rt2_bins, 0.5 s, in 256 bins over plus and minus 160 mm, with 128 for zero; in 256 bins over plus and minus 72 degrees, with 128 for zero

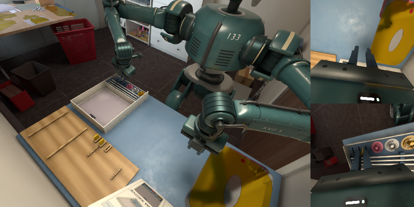R 293 -341 862, -21 -30 -93, -1 95 -31, 8. L 454 146 929, -9 1 -100, -1 100 1, 22. Base. Camera 728 145 1371, -57 -36 -74, -60 80 8

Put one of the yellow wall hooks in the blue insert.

0 127 128 121 128 128 128 255 128 128 128 128 128 128 203 128 128 128
